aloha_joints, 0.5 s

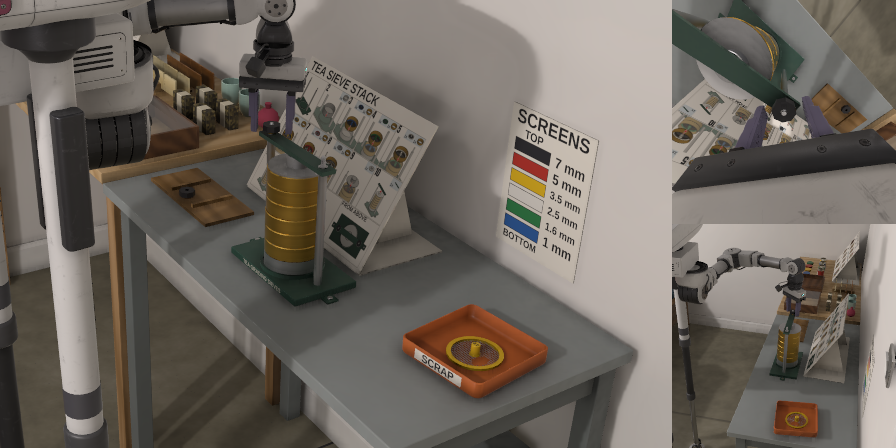R joints -82 93 81 112 84 97 101, 649 200 253, 0 0 -100, -75 66 0, 50. Torso joints 683. Base. Camera -330 -1236 959, 55 70 -46, 80 -60 5
[-1.433, 1.626, 1.416, 1.956, 1.461, 1.694, 1.758, 0.45, 0.683, 0.000, 0.000, 0.000]

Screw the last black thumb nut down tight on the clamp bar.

[-1.430, 1.652, 1.382, 1.941, 1.425, 1.718, 1.768, 0.45, 0.683, 0.000, 0.000, 0.000]
